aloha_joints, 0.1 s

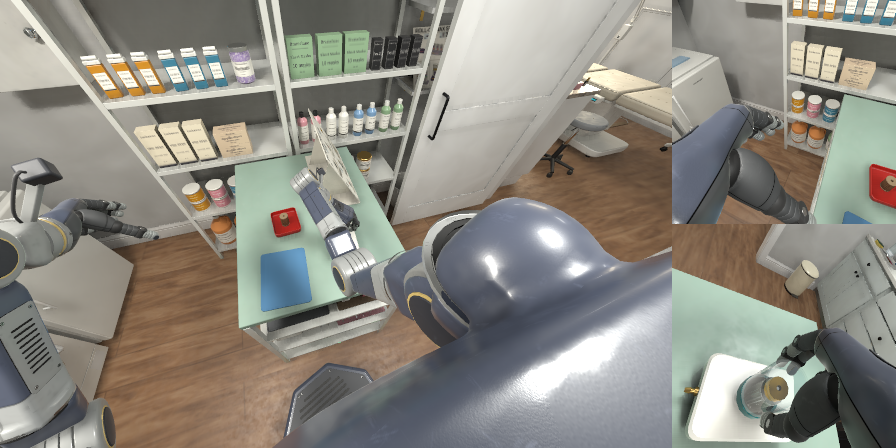R joints 4 40 6 54 -36 -113 118, 484 -361 112, 0 0 -100, -70 -71 0, 53, tips 16 12 125, 24 80 125, 6 79 126, -10 43 56, -22 42 50. L joints 21 48 -30 108 26 -95 59, 560 114 411, 24 -54 -81, -93 -35 -4, 96, tips 15 12 123, 21 -106 124, 4 -106 125, -13 -107 122, -28 -104 102. Torso joints 765. Base. Head -36 52. Camera 95 -45 760, 50 -37 -79, -59 -81 0
[0.371, 0.838, -0.518, 1.886, 0.451, -1.658, 1.025, 1.00, 0.015, 0.012, 0.123, 0.021, -0.106, 0.124, 0.004, -0.106, 0.125, -0.013, -0.107, 0.122, -0.028, -0.104, 0.102, 0.074, 0.691, 0.102, 0.945, -0.630, -1.979, 2.057, 0.56, 0.016, 0.012, 0.125, 0.024, 0.080, 0.125, 0.006, 0.079, 0.126, -0.010, 0.043, 0.056, -0.022, 0.042, 0.050, 0.765, 0.000, 0.000, 0.000, -0.634, 0.902]

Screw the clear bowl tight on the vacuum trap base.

[0.371, 0.838, -0.518, 1.887, 0.451, -1.659, 1.025, 1.00, 0.015, 0.012, 0.123, 0.021, -0.106, 0.124, 0.004, -0.106, 0.125, -0.013, -0.107, 0.122, -0.028, -0.104, 0.102, 0.095, 0.543, -0.005, 1.167, -0.643, -1.857, 1.727, 0.68, 0.016, 0.005, 0.125, 0.024, 0.088, 0.125, 0.006, 0.088, 0.126, -0.010, 0.041, 0.058, -0.022, 0.041, 0.052, 0.765, 0.000, 0.000, 0.000, -0.634, 0.900]
